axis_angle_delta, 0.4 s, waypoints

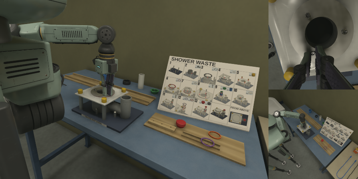R 547 34 969, 0 0 -100, 99 -15 0, 8. Base. Camera 40 -398 1252, 81 46 -37, 52 -85 7

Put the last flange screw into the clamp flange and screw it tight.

position: -0.5 0.4 0.0; rotation: 0.00 0.00 -1.00 56.9; gripper: 0.0
base: 0.0 0.0 0.0
